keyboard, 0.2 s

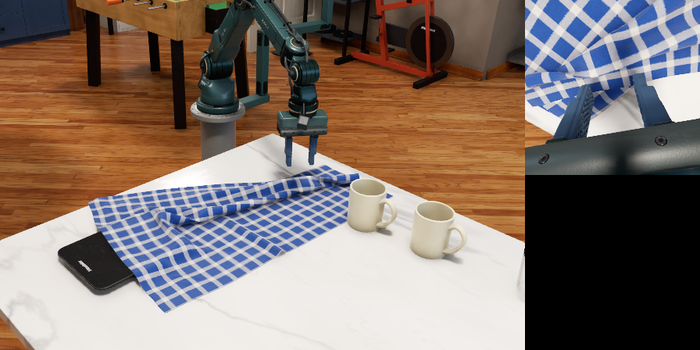R 105 626 1234, 0 100 0, -98 0 -17, 45. Camera 1613, 1 48 88, 100 -2 0

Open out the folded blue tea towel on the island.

> a45 f10 w2 e1
